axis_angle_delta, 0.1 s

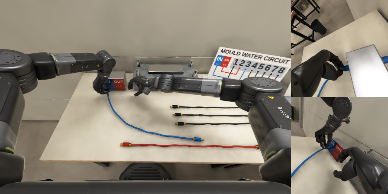R 498 69 90, 4 47 -88, 73 60 34, 34, tips 14 23 125, 24 71 125, 6 72 125, -10 40 66, -21 39 60. L 530 238 57, 9 -24 -97, 29 -92 26, 2, tips 11 -37 124, 23 -53 125, 6 -56 126, -10 -41 60, -22 -40 55. Base. Head 0 52. Camera 69 1 590, 61 0 -79, 0 -100 0

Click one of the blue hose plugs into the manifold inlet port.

right position: 0.0 0.0 0.0; thumb: 0.0 0.0 0.0; index: 0.0 0.0 0.0; middle: 0.0 0.0 0.1; ring: 0.0 0.0 0.0; little: 0.0 0.0 0.0
left position: 0.3 0.0 0.0; rotation: -0.18 -0.97 0.17 0.4; gripper: 0.0; thumb: 0.4 -0.2 -0.1; index: 0.0 -0.4 0.0; middle: 0.1 -0.1 -0.2; ring: 0.0 0.2 0.3; little: 0.0 0.0 0.2
base: 0.0 0.0 0.0
